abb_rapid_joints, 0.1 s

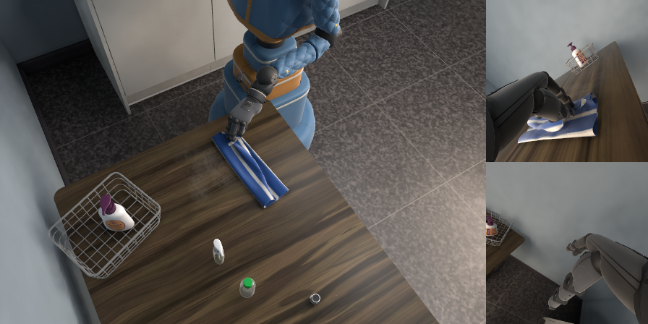R joints 113 -19 -32 38 25 -106 36, 596 52 1327, 0 0 -100, 100 0 0, 96, tips 17 -13 122, 29 106 123, 6 107 125, -18 107 121. L joints -20 0 15 121 -18 -35 28, 408 404 793, 42 22 -88, -77 -42 -48, 0, tips 17 -38 125, 24 -51 125, 6 -48 125, -14 -43 56. Torso joints 368. Camera 765 1052 1905, -26 -42 -87, -87 50 2
T_ROB_R: MoveAbsJ [112.8,-19.4,-31.6,37.8,24.6,-106.4,36.0], vmax, fine, tool0;
T_ROB_R: g_MoveTo 96.0;
T_ROB_R: Set_thumb [16.8,-12.6,122.0];
T_ROB_R: Set_index [29.1,106.0,123.5];
T_ROB_R: Set_middle [5.6,106.9,124.6];
T_ROB_R: Set_ring [-18.0,106.8,121.1];
T_ROB_L: MoveAbsJ [-19.6,0.4,15.1,120.7,-18.4,-34.9,27.8], vmax, fine, tool0;
T_ROB_L: g_MoveTo 0.0;
T_ROB_L: Set_thumb [16.6,-37.8,124.6];
T_ROB_L: Set_index [23.8,-50.8,125.0];
T_ROB_L: Set_middle [5.6,-48.2,124.7];
T_ROB_L: Set_ring [-13.5,-42.6,56.4];
Set_torso [368.4];

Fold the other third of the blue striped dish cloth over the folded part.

T_ROB_R: MoveAbsJ [112.7,-19.5,-31.6,37.8,24.5,-106.4,36.1], vmax, fine, tool0;
T_ROB_L: MoveAbsJ [-20.5,-3.1,15.0,119.4,-26.1,-31.5,32.9], vmax, fine, tool0;
T_ROB_L: Set_thumb [19.5,-61.9,115.5];
T_ROB_L: Set_index [22.8,-38.0,120.1];
T_ROB_L: Set_middle [5.6,-39.3,119.1];
T_ROB_L: Set_ring [-13.4,-42.5,56.5];
